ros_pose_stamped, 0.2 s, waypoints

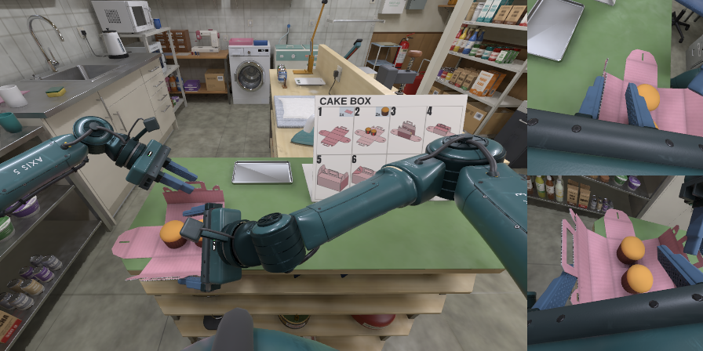R 357 109 982, 40 75 -54, 84 -5 55, 110. L 519 127 1001, -4 -77 -64, -100 5 0, 31. Base. Head -6 39. Camera 114 -9 1343, 77 -8 -64, -11 -99 0
right_pose: {position: {x: 0.3565, y: 0.1090, z: 0.9823}, orientation: {x: -0.549, y: -0.684, z: -0.473, w: 0.090}}
right_gripper: {position: 0.1099}
left_pose: {position: {x: 0.5186, y: 0.1273, z: 1.0014}, orientation: {x: 0.623, y: -0.658, z: 0.291, w: 0.307}}
left_gripper: {position: 0.0311}
base: {forward: 0.0000, left: 0.0000, turn_left: 0.000}
head: {pan: -0.108, tilt: 0.688}

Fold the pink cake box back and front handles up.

right_pose: {position: {x: 0.3571, y: 0.1097, z: 0.9825}, orientation: {x: -0.549, y: -0.684, z: -0.473, w: 0.091}}
right_gripper: {position: 0.1098}
left_pose: {position: {x: 0.5184, y: 0.1272, z: 1.0014}, orientation: {x: 0.622, y: -0.658, z: 0.291, w: 0.308}}
left_gripper: {position: 0.0309}
base: {forward: -0.0002, left: 0.0002, turn_left: 0.000}
